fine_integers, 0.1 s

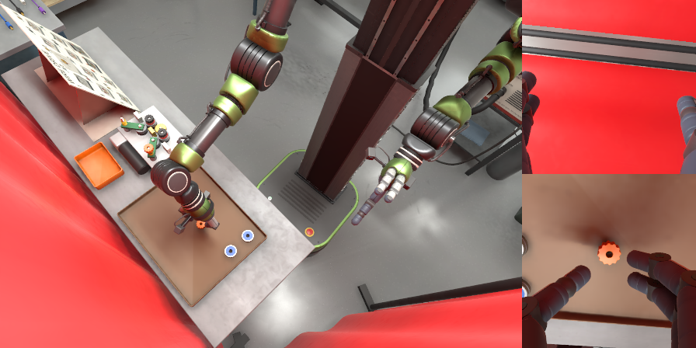R 580 -116 926, 2 -6 -100, 20 -98 7, 34, tips 0 -26 146, 12 25 146, -12 25 147. L 360 216 1215, 100 0 7, 7 0 -100, 126, tips 0 75 145, 12 -74 147, -12 -74 147. Base. Camera 720 166 1857, -36 -24 -90, -66 74 7
58028,-11569,92574,30606,3041,143,3384,0,-2610,14556,1152,2493,14639,-1152,2476,14686,36034,21553,121501,-11587,11544,-12413,12610,0,7515,14545,1152,-7403,14656,-1151,-7403,14656,0,0,0

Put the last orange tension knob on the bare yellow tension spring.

57996,-11589,91600,30604,3041,143,3362,0,-2616,14552,1151,2456,14631,-1151,2411,14680,36009,21569,121506,-11577,11531,-12422,12610,0,7519,14543,1152,-7410,14652,-1152,-7410,14652,-1,-16,1
